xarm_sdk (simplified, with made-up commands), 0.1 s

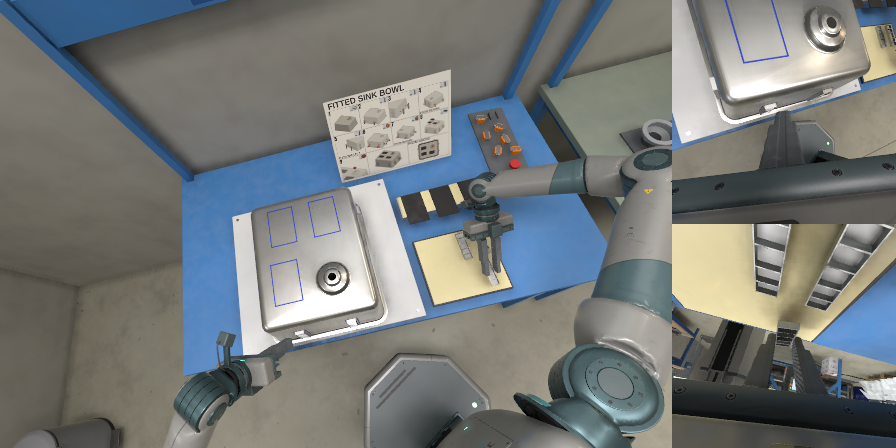R 266 -457 34, -63 40 -66, -45 -89 -10, 25. L 491 111 207, 8 -49 -87, -60 -72 35, 0. Base. Camera 311 -39 1018, 37 -17 -91, -67 -73 -13
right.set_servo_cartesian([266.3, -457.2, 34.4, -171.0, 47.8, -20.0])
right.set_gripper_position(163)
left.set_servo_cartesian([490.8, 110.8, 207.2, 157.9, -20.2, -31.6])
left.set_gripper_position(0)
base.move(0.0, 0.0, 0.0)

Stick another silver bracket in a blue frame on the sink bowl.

right.set_servo_cartesian([293.1, -423.8, 57.6, -160.7, 35.1, -5.2])
right.set_gripper_position(0)
left.set_servo_cartesian([490.9, 110.8, 207.1, 157.9, -20.2, -31.6])
